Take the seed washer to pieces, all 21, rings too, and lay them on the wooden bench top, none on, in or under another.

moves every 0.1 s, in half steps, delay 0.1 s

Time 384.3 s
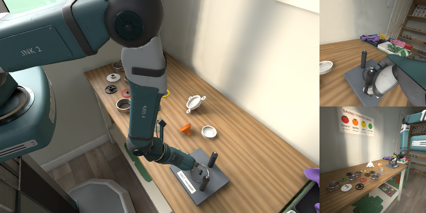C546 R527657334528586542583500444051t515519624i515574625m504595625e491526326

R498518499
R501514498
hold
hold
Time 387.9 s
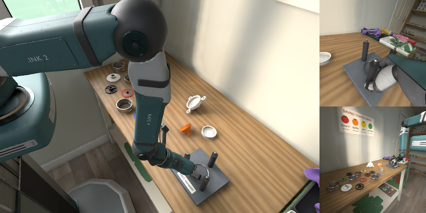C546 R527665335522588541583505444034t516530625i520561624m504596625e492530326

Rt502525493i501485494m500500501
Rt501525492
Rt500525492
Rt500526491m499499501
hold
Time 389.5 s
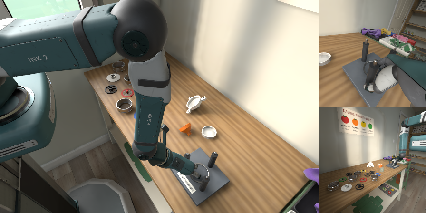C546 R527664334522588541583505444033t516524625i524565625m504580622e492530326

Rt500500499i494504500m501477467
Ri496504501m501493485
Ri497502500m501495491
Rm501498495
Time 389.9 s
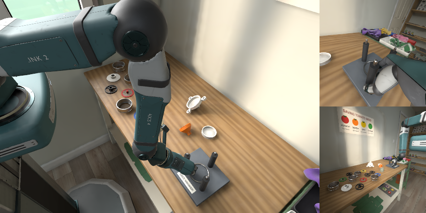C546 R527664335522588541583505444019t516523624i517570625m506544583e492530326

Rt499500500i498500500m500499496
Rm500500497
Rt499504500i499496500m500501495
R498500499i500495500m500501496
R497500496t500504500i500495500
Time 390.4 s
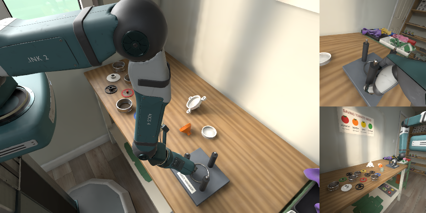C546 R527664335522588541583505444017t515524624i515569625m506543576e492530326

Rt500504500i500495500
Rt500504500i500495500
Rt500499500i500495500
Ri501494500
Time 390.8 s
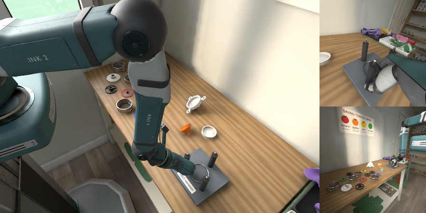C546 R527664334522588541583505444011t515527624i515563626m506544574e492530326

Rt501506499i501495499
Rt501517496i502487495m500500498
Rt502525492i504478490m500500497
Rt502526491i504476489m500500497
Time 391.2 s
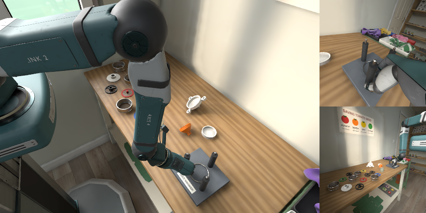C546 R527665334522588541583505444009t515528624i516560625m506544573e492530326

Rt502526491i504475489m500500497
R502498501500500500500m500500497
Rm500500497
Rm500500497
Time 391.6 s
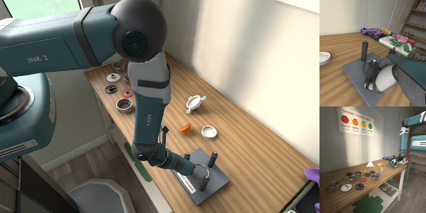C546 R527665334522588541583505444008t516529624i518559625m506544569e492530326

hold
Rt502527490m500500497
hold
Rm499497502
Rm499500507
hold
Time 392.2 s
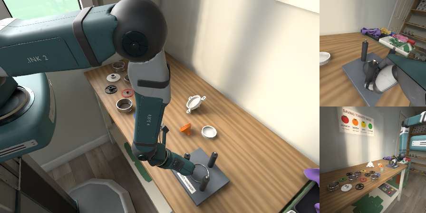C546 R527665334522588541583505444007t516529624i517559625m506543566e492530326

Rm500501507
Rm500502507
Rm500502507
Rm500503507
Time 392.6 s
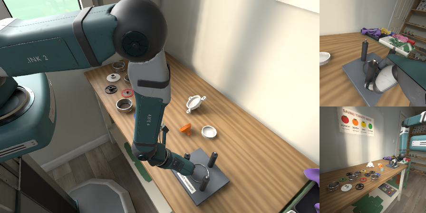C546 R527665334522588541583505444008t516529624i517559625m505544575e492530326

Rm500503507
Rm500504507
Rm500504507
Rm500505507
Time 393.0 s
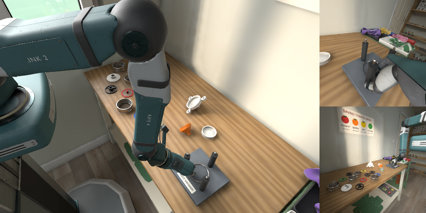C546 R527665334522588541583505444010t516529624i517559625m505548584e492530326

hold
hold
hold
hold
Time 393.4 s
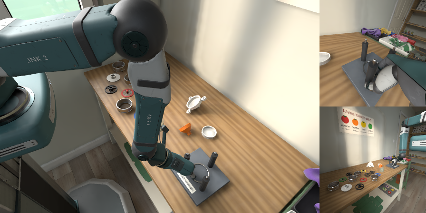C546 R527665334522588541583505444012t516529624i517559625m505552591e492530326

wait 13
Rm501494500
Rm499503506
Rm499506507
Rm499506507
Rm500507506
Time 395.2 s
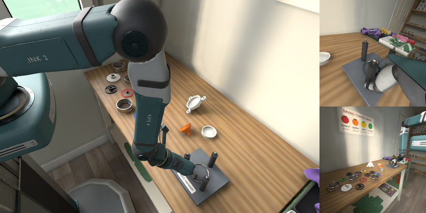C546 R527665334522588541583505444013t516529624i517559625m504555597e492530326

Rm500508506
Rm500508506
Rm500509505
Rm500509505
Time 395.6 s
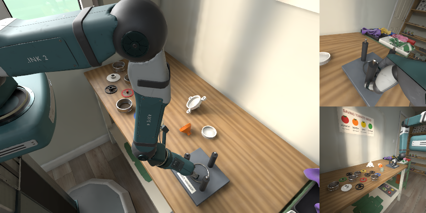C546 R527665334522588541583505444018t516529624i517559625m504564605e492530326

Rm500510505
hold
hold
Rm500494502
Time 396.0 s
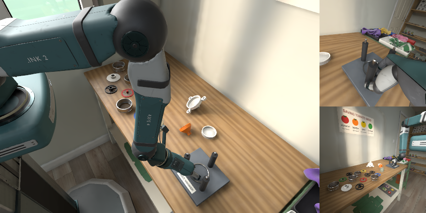C546 R527665334522588541583505444023t516529624i517559625m504575611e492530326

Rm500502503
Rm500508503
Rm500511503
Rm500508503
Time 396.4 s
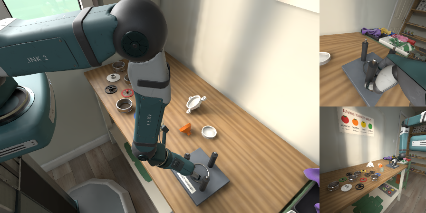C546 R527665334522588541583505444025t516529624i517559625m504579614e492530326

hold
Rm500503503
Rm500503503
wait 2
Rm500504502
hold
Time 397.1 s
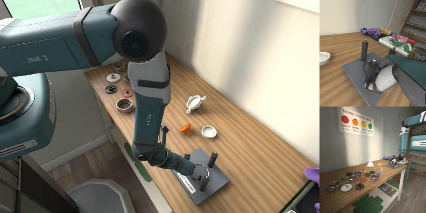C546 R527665334522588541583505444029t516529624i517559625m504587620e492530326

Rm500504502
Rm500504502
Rm500504502
Rm500504502
Rm500504502
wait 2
